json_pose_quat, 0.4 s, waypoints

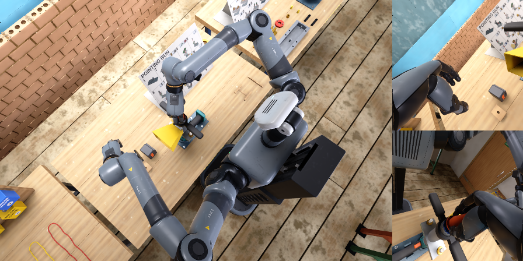R 391 93 344, -3 0 -100, -56 83 2, 22, tips 18 26 123, 25 65 124, 6 65 124, -14 43 57. L 471 369 334, 0 -1 -100, -94 34 0, 53, tips 16 -12 124, 27 -81 125, 6 -81 125, -13 -40 66. Base. Camera 111 330 1302, 18 -23 -96, -77 -63 0
{"right": {"position": [0.391, 0.093, 0.344], "rotation": [0.016, 0.293, -0.956, -0.006], "gripper": 0.022, "thumb": [0.018, 0.026, 0.123], "index": [0.025, 0.065, 0.124], "middle": [0.006, 0.065, 0.124], "ring": [-0.014, 0.043, 0.057]}, "left": {"position": [0.471, 0.369, 0.334], "rotation": [0.002, 0.573, -0.819, 0.003], "gripper": 0.053, "thumb": [0.016, -0.012, 0.124], "index": [0.027, -0.081, 0.125], "middle": [0.006, -0.081, 0.125], "ring": [-0.013, -0.040, 0.066]}, "base": [0.000, 0.000, 0.000]}

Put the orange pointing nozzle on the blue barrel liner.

{"right": {"position": [0.391, 0.092, 0.337], "rotation": [0.006, 0.293, -0.956, -0.009], "gripper": 0.007, "thumb": [0.019, 0.041, 0.119], "index": [0.024, 0.056, 0.122], "middle": [0.006, 0.059, 0.121]}, "left": {"thumb": [0.016, -0.011, 0.124]}, "base": [0.000, 0.000, 0.001]}
